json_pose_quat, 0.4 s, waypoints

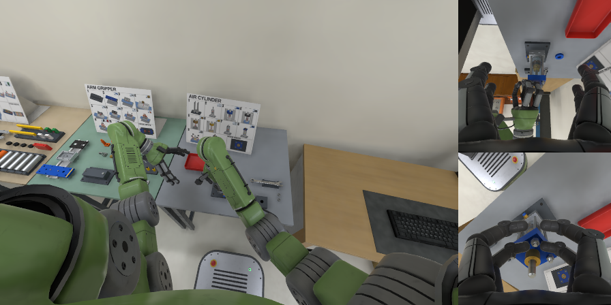R 421 115 150, 0 0 -100, 57 82 0, 15, tips 18 -16 131, 18 15 131, -18 16 131, -18 -15 131. L 449 281 201, 0 -65 -76, 100 0 0, 126, tips 18 74 147, 18 -74 147, -18 -74 147, -18 74 147. Base. Camera 105 13 833, 58 8 -81, 14 -99 0
{"right": {"position": [0.421, 0.115, 0.150], "rotation": [0.000, 0.301, 0.954, 0.000], "gripper": 0.015, "thumb": [0.018, -0.016, 0.131], "index": [0.018, 0.015, 0.131], "middle": [-0.018, 0.016, 0.131], "ring": [-0.018, -0.015, 0.131]}, "left": {"position": [0.449, 0.281, 0.201], "rotation": [0.242, 0.665, 0.663, -0.244], "gripper": 0.126, "thumb": [0.018, 0.074, 0.147], "index": [0.018, -0.074, 0.147], "middle": [-0.018, -0.074, 0.147], "ring": [-0.018, 0.074, 0.147]}, "base": [0.000, 0.000, 0.000]}

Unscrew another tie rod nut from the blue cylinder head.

{"right": {"position": [0.430, 0.123, 0.150], "rotation": [0.003, 0.603, 0.798, 0.000]}}
